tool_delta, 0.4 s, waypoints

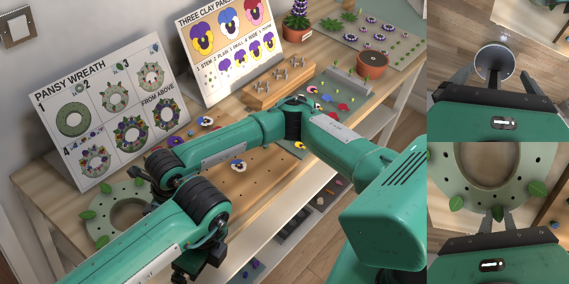R -74 975 651, -1 100 0, 33 0 94, 25. L 8 787 419, 1 100 -1, 53 0 85, 110. Base. Camera 1019, 3 72 69, 100 -4 0

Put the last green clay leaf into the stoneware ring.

R500500502500500500475 L500500500 B500500500
